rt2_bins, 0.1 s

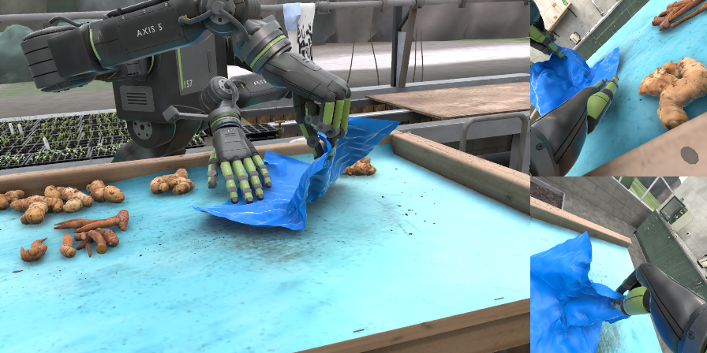R 611 -404 1017, 7 2 -100, 98 20 7, 0, tips 14 39 125, 17 50 125, 6 45 63, -10 43 56, -22 42 51. L 376 -295 873, 11 -10 -99, -70 70 -15, 30, tips 55 -104 74, 26 -142 99, 4 -155 101, -17 -143 99, -39 -123 85. Camera 843 -971 1181, -48 82 -31, 87 49 -5

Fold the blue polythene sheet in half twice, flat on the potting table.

0 119 127 131 129 119 128 255 128 128 128 128 128 128 128 128 128 128 128 128 128 128 128 128 128 128 128 128 128 178 128 128 128 128 128 128 128 128 128 128 128 128 128 128 128
